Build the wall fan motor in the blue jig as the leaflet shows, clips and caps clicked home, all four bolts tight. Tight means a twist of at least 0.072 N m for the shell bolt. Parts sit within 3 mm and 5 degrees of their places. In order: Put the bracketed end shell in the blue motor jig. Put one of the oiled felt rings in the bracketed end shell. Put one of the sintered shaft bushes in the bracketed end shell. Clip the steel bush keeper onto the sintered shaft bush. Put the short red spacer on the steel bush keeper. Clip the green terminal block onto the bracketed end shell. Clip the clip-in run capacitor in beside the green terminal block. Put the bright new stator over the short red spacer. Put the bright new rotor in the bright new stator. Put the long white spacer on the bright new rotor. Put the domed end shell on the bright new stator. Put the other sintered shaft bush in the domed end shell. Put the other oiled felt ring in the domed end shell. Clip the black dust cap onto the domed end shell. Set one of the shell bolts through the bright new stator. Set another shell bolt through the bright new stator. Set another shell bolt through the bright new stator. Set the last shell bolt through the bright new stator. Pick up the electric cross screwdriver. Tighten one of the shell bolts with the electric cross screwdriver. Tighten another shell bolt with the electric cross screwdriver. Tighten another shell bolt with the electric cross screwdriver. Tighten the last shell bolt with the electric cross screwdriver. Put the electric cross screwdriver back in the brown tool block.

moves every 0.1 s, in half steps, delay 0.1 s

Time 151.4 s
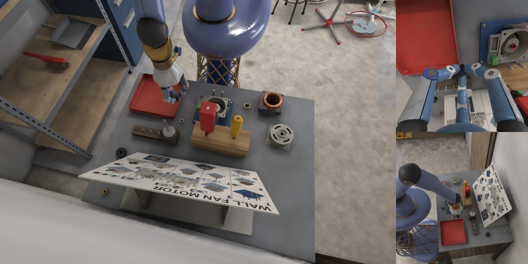C564 R473644358507600497567493426013t500486647i512507646m487508647e474513404

R517500507500460500500
R519500508497460501500
R519500508497462501500
R520500506497462501500
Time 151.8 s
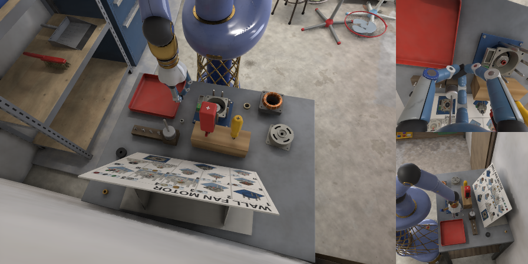C564 R477644360508600498587492452013t500486647i512507646m487508647e473513405

R521500504498462499500
R521500504498462499500
R521500504498462499500
R524500504497462501500
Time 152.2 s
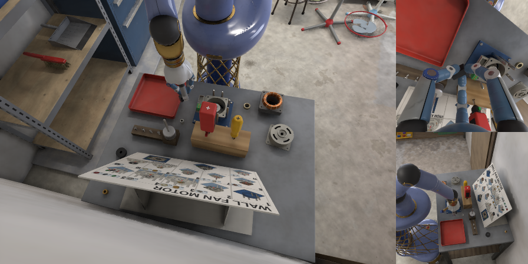C564 R481644361509600499596491475013t500486647i512507646m487508647e472513405

R524500504497462501500
R526500505497460501500
R526502505498460499500
R527502506498462499500
